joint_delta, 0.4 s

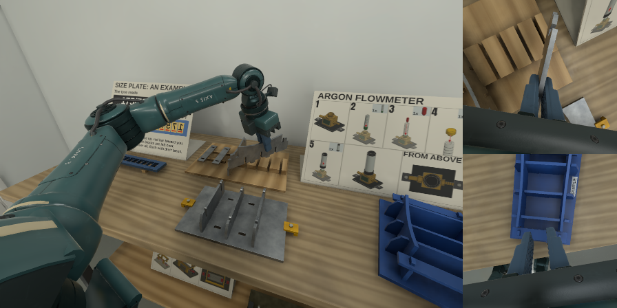R joints 107 48 -75 111 -85 97 49, 453 -172 175, 35 10 -93, 27 -96 -1, 20. L joints 102 47 -83 87 -90 84 17, 575 239 125, 36 -15 -92, -39 -92 0, 6. Torso joints 262. Base. Head 34 28. Camera 105 51 367, 73 49 -48, 56 -83 0

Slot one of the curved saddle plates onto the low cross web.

R501500500501500501501500 L501558516579569504359494 B500500500
